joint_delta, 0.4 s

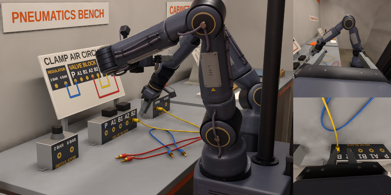R joints -33 42 -52 100 42 27 -47, 569 -236 97, 44 5 -90, -11 99 0, 31. L joints 9 2 -4 109 60 100 68, 326 120 400, -15 -99 -7, -99 15 5, 110. Torso joints 526. Base. Camera -309 1337 587, 47 -85 -23, -88 -48 0

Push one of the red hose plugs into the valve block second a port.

R430455530551461520427500 L500501500500500499500500 B500500500
